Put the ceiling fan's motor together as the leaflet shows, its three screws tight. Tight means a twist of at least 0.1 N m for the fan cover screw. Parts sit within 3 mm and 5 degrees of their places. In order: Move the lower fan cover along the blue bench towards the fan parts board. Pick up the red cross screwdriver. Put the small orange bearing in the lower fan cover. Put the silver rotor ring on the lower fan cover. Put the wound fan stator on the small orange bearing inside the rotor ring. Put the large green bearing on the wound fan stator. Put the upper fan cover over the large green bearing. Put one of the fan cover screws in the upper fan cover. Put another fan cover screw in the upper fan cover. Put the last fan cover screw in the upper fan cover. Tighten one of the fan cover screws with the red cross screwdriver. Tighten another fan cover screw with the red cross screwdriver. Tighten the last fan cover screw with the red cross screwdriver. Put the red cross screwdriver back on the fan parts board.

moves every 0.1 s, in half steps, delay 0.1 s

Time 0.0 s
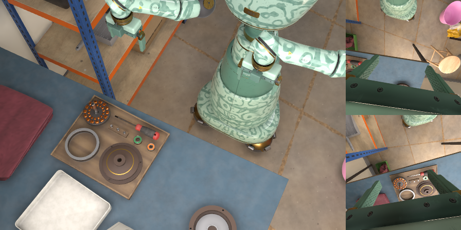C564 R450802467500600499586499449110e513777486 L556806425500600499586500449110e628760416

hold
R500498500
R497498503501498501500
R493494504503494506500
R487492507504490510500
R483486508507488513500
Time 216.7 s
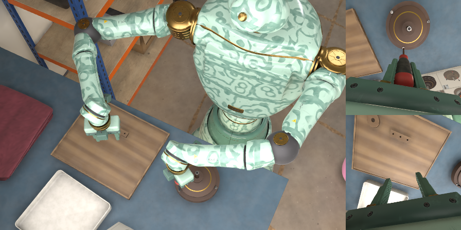C564 R432840393501600499600499507058e419782465 L491840356499600499547499412029e564771355

L502502499500514500500
hold
hold
L501502502500544500500
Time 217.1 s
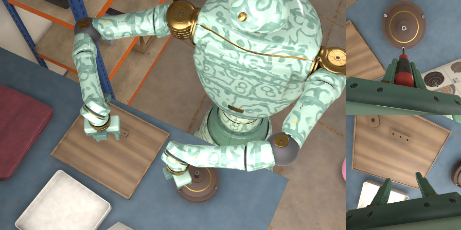C564 R432840393501600499600499507058e419782465 L492840356499600499538500407029e564772355

L501502502500588500500
L500502500500608500500
L500502500500608500500
L501502502500610500500
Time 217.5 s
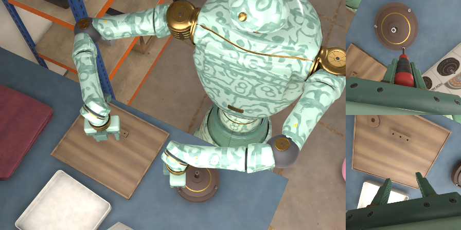C564 R432840393501600499600499507058e419782465 L492841356499600500470500405029e564777355

L501502502500610500500
L503502500500608500500
L503502500500602500500e503518500
L503502500500566500500
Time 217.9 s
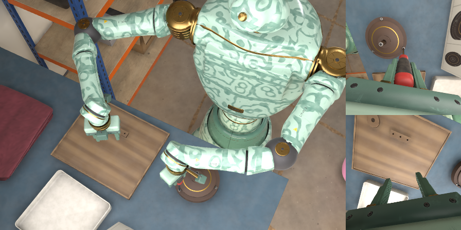C564 R432840393501600499600499507058e419782465 L492841356499600501416500445029e565782355

hold
hold
hold
L500502500500544500500
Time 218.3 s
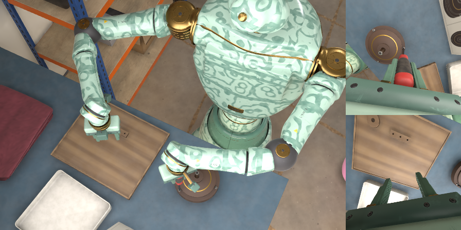C564 R432840393501600499600499507058e419782465 L493841356499600501407499462029e565782355

L500502500500588500500
L500502500500608500500
L503502500498608501500
L503504500498610501500
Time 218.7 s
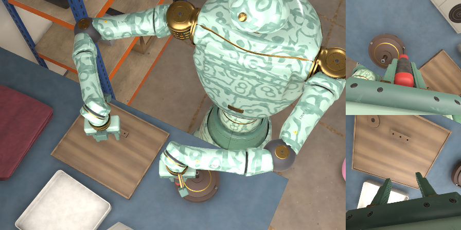C564 R432840393501600499600499507058e419782465 L493841356500600502402500521029e564787356

L502504499500610500500
L500504497500610500500
L502502499500602500500
L502502499498566501500
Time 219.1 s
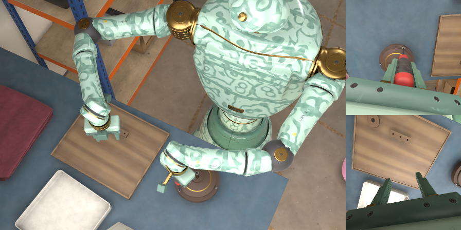C564 R432840393501600499600499507058e419782465 L493841355501600502445499583029e564791357

hold
L502502499500508500500
hold
hold
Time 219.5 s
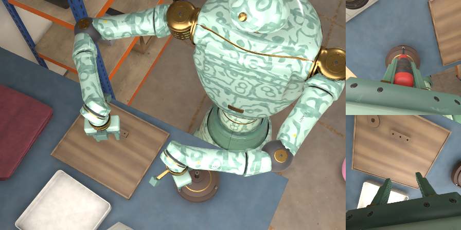C564 R432840393501600499600499507058e419782465 L493841355501600502461499592029e564792357

R545496490480486487500 L500494500497488500500
R589492482461472472500 L501482502497476500500
R611486480450466465500 L505456509498478501500
R614484478446466463500 L507438522500488500500
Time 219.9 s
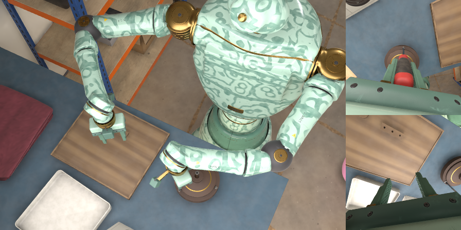C564 R446839390518596478596487524058e420783472 L493837356501600501451500587029e564788356

R614482478446466463500 L514450545500484500500
R613480479448466462500 L522474564500472500500
R614478481449464463500 L530490575502466499500
R615478482449464463500 L537496575502466499500
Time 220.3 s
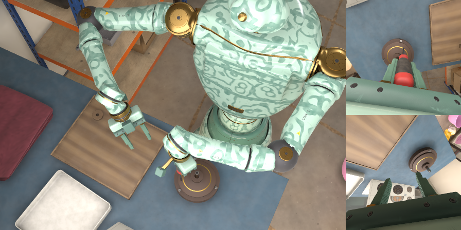C564 R467835386546578457584478549058e421785478 L496830366500600500439500579029e567782353

R613476483448466462500 L549500563502466499500
R610476486448466462500 L558500546502464499500
R610474486446466463500 L571500524502464499500
R609472487449466463500 L580500506502466499500
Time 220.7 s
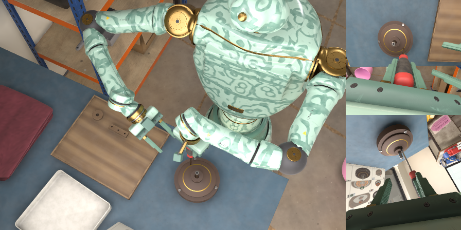C564 R490831383574545450562482576058e422795475 L507830377500600501421499561029e575778349

R607472488449466463500 L589500495502466499500
R600476492452470464500 L585498490502468499500
R563484497469482476500 L555498493502478499500
R524494499 L522498499
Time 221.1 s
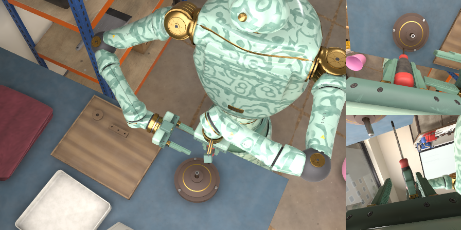C564 R511826381591507460540498592058e431815468 L524830376499600501409499541029e589775343

R501498502
R498500501500500500500
hold
hold
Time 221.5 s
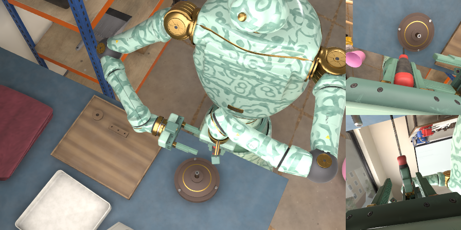C564 R512825381592505461539500592058e431816468 L525830376500600501408499540029e589775343

L502500499
hold
hold
L500498500
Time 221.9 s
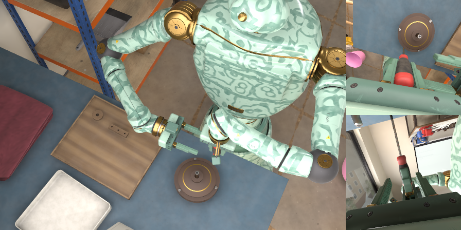C564 R512825381592505461539500592058e431816468 L525830376500600501408499540029e589775343

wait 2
R524502492
R548504483
R561504481
R557502482
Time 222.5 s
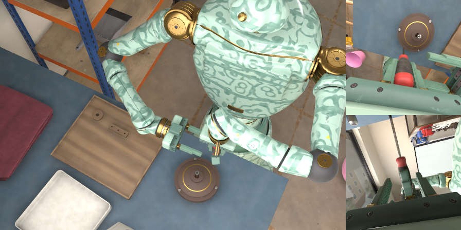C564 R518826379592505461539500592058e434819463 L525830376500600501408499540029e589775343

R536500488
R516500495
hold
hold
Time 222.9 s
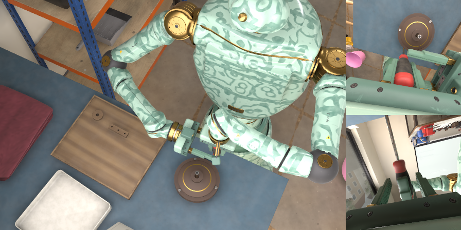C564 R525826377592505461539500592058e435821459 L525830376500600501408499540029e589775343

hold
R500500500500500500460
R500500500500500500460
R501500502500500500460
R501498502498500501490
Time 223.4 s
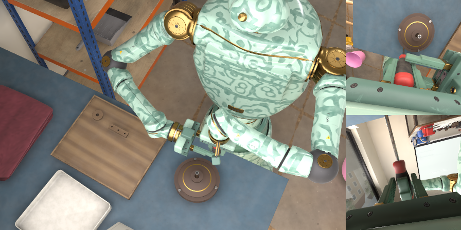C564 R525827376592505461539500592032e435821459 L525830376500600502408499540029e589775343

R501498502498500501490
R501498502500498500490
hold
hold
